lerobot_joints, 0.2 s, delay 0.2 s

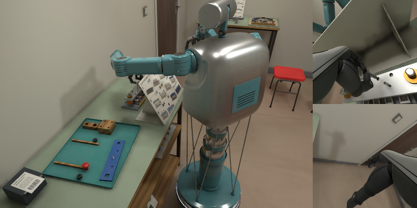R joints 48 18 -23 116 20 -112 30, 515 -181 242, 0 0 -100, 100 0 0, 96, tips 15 -12 123, 21 106 124, 4 106 125. L joints 84 48 -90 68 125 -88 -105, 468 287 137, -3 -4 -100, 51 86 -4, 3, tips 18 -33 106, 18 -58 108, 7 -44 63. Torso joints 346. Base. Camera -771 836 898, 72 -40 -57, -50 -86 -3
{"right_j1.pos": 48.1, "right_j2.pos": 17.8, "right_j3.pos": -22.7, "right_j4.pos": 115.6, "right_j5.pos": 20.1, "right_j6.pos": -112.3, "right_j7.pos": 30.2, "right_grip.pos": 100, "right_thumb_x.pos": 15.1, "right_thumb_y.pos": -11.9, "right_thumb_z.pos": 123.1, "right_index_x.pos": 21.2, "right_index_y.pos": 105.6, "right_index_z.pos": 124.3, "right_middle_x.pos": 4.1, "right_middle_y.pos": 106.2, "right_middle_z.pos": 125.3, "left_j1.pos": 84.4, "left_j2.pos": 47.9, "left_j3.pos": -90.4, "left_j4.pos": 68.1, "left_j5.pos": 125.0, "left_j6.pos": -88.2, "left_j7.pos": -104.6, "left_grip.pos": 3, "left_thumb_x.pos": 18.0, "left_thumb_y.pos": -33.2, "left_thumb_z.pos": 106.3, "left_index_x.pos": 18.3, "left_index_y.pos": -58.1, "left_index_z.pos": 108.0, "left_middle_x.pos": 6.5, "left_middle_y.pos": -44.3, "left_middle_z.pos": 63.3, "t1.pos": 346.0, "forward.pos": 0.0, "left.pos": 0.0, "turn_left.pos": 0.0}

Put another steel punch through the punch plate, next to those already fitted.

{"right_j1.pos": 48.1, "right_j2.pos": 17.8, "right_j3.pos": -22.7, "right_j4.pos": 115.6, "right_j5.pos": 20.1, "right_j6.pos": -112.3, "right_j7.pos": 30.2, "right_grip.pos": 100, "right_thumb_x.pos": 15.0, "right_thumb_y.pos": -11.9, "right_thumb_z.pos": 123.1, "right_index_x.pos": 21.2, "right_index_y.pos": 105.6, "right_index_z.pos": 124.3, "right_middle_x.pos": 4.0, "right_middle_y.pos": 106.1, "right_middle_z.pos": 125.3, "left_j1.pos": 83.0, "left_j2.pos": 48.1, "left_j3.pos": -90.1, "left_j4.pos": 68.4, "left_j5.pos": 124.3, "left_j6.pos": -86.5, "left_j7.pos": -105.6, "left_grip.pos": 0, "left_thumb_x.pos": 17.8, "left_thumb_y.pos": -38.2, "left_thumb_z.pos": 104.0, "left_index_x.pos": 19.4, "left_index_y.pos": -51.1, "left_index_z.pos": 104.3, "left_middle_x.pos": 6.5, "left_middle_y.pos": -44.4, "left_middle_z.pos": 63.3, "t1.pos": 346.0, "forward.pos": 0.0, "left.pos": 0.0, "turn_left.pos": 0.0}
